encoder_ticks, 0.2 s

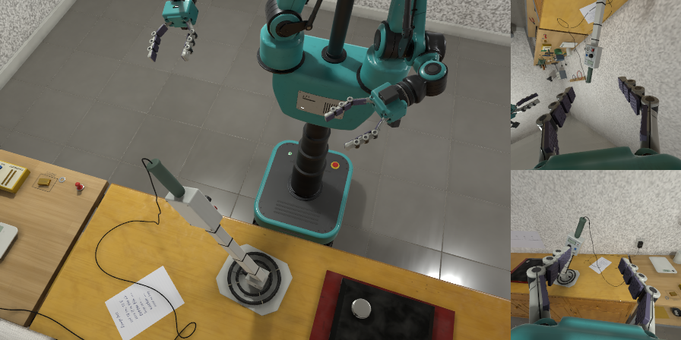R joints 68 -14 126 75 75 110, 380 -405 1412, 96 11 -24, 5 -96 -27, 92. L joints 18 -10 133 72 67 97, 457 81 1376, 64 -71 -29, 74 67 0, 85. Torso joints 380. Camera 1074 62 2173, -48 -16 -86, -30 95 0
2822,1885,3486,2906,2904,3298,92,2250,1934,3567,2866,2808,3152,85,380

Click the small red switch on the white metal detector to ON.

2714,1892,3461,2838,2832,3372,87,2142,1960,3565,2764,2706,3125,78,380
